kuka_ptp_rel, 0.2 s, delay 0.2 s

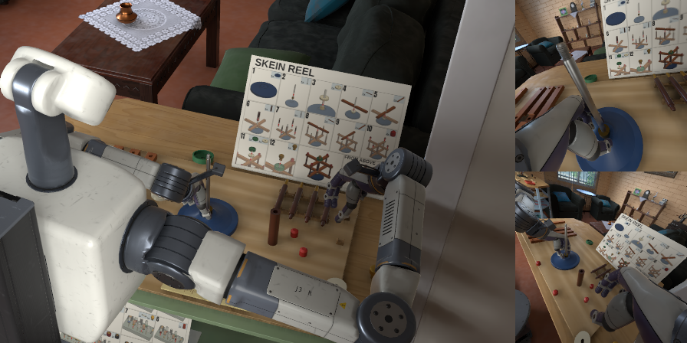R joints 22 77 -8 101 111 -79 -17, 456 -379 931, -21 27 -94, 79 62 0, 30, tips 14 24 125, 24 69 126, 7 69 125, -10 40 66, -22 39 59. L joints 63 12 -89 109 21 -101 131, 490 -62 775, 20 -32 -92, -84 -54 0, 17, tips 15 -24 124, 15 -69 126, 6 -43 74, -10 -40 66, -21 -39 60. Torso joints 591. Base. Camera -631 -614 1928, 72 28 -64, 40 -92 6

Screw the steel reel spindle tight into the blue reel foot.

R: GRIP(30.2)
L: PTP_REL {A1 -0.03, A2 -0.08, A3 -0.05, A4 -0.14, A5 -0.04, A6 0.07, A7 0.01}
L: GRIP(0.0)
L: SET_thumb({thumb_x 0.1, thumb_y -4.0, thumb_z 0.0})
L: SET_index({index_x 0.0, index_y -0.4, index_z -0.8})
